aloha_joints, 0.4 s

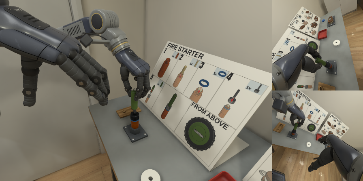R joints -62 63 34 115 -58 -116 -17, 424 -52 283, 0 0 -100, 100 0 0, 96, tips 15 -12 123, 21 106 124, 4 106 125, -13 107 122, -28 104 102. L joints 39 71 -70 84 75 -68 -6, 570 109 165, -1 -6 -100, -71 71 -3, 13, tips 14 -32 124, 24 -59 126, 6 -60 125, -10 -43 56, -22 -41 51. Torso joints 560. Camera 498 -287 421, 16 84 -51, 98 -20 -1
[0.679, 1.241, -1.223, 1.462, 1.307, -1.192, -0.108, 0.13, 0.014, -0.032, 0.124, 0.024, -0.059, 0.126, 0.006, -0.060, 0.125, -0.010, -0.043, 0.056, -0.022, -0.041, 0.051, -1.084, 1.103, 0.586, 2.000, -1.016, -2.016, -0.295, 1.00, 0.015, -0.012, 0.123, 0.021, 0.106, 0.124, 0.004, 0.106, 0.125, -0.013, 0.107, 0.122, -0.028, 0.104, 0.102, 0.560]

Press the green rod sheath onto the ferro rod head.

[0.689, 1.221, -1.255, 1.462, 1.296, -1.157, -0.115, 0.00, 0.017, -0.047, 0.119, 0.021, -0.048, 0.122, 0.006, -0.055, 0.123, -0.011, -0.042, 0.056, -0.021, -0.041, 0.051, -1.084, 1.103, 0.586, 2.000, -1.016, -2.016, -0.295, 1.00, 0.015, -0.012, 0.123, 0.021, 0.106, 0.124, 0.004, 0.106, 0.125, -0.013, 0.107, 0.122, -0.028, 0.104, 0.102, 0.560]
